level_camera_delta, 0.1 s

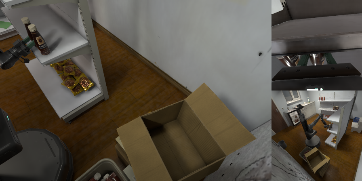R -623 590 867, 72 -31 63, -66 0 75, 53. Camera 1328, 0 79 61, 100 0 0

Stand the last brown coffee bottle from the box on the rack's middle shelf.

R501502500500500500527
